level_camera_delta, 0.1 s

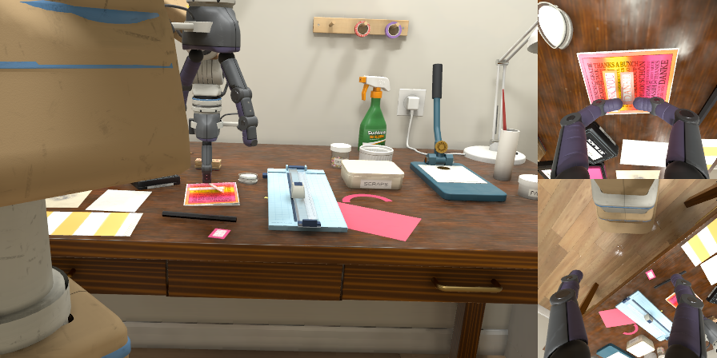R -72 121 639, 0 100 0, -72 0 70, 126, tips 0 -74 146, 0 74 147. L -120 308 995, 0 100 0, 11 0 -99, 13, tips 0 16 131, 0 -14 131. Camera 336, 1 29 96, 100 -3 0

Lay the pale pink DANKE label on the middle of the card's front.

R500500500 L493513499500500500487t500492495i500512493
